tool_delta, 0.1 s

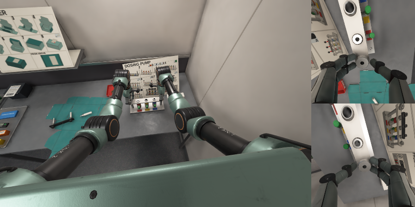R 42 687 496, 0 100 0, 12 0 99, 29, tips 0 -23 145, 12 23 146, -12 23 146. L -180 687 468, 0 100 -1, -13 -1 -99, 32, tips 0 25 146, 12 -24 147, -12 -23 146. Base. Head -7 57. Camera 806, 0 84 54, 100 0 0

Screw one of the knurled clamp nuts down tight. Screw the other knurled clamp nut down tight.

R499501499500500448502t500499500i500501500m500500500 L501500499501500448500t500500500i500499500m500499500 B500500500
